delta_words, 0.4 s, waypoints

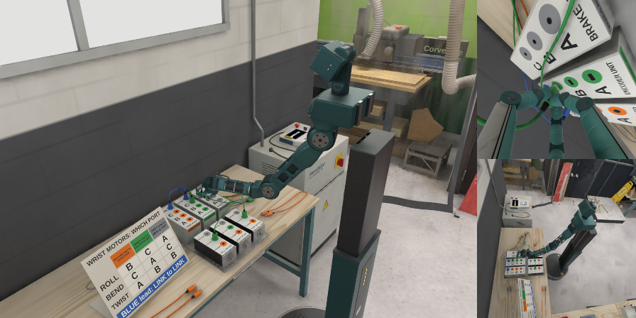R -210 1078 1585, -50 78 38, -41 17 -90, 11, tips 0 -19 151, -3 -2 147, -16 10 151. Base. Camera 1252, -1 48 88, 100 2 0

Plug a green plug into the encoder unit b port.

R left 12 down 7 near 15 tipaway 1 ccw 8 tipright 8 close 11t499522487i499498499m523476480 B500500500
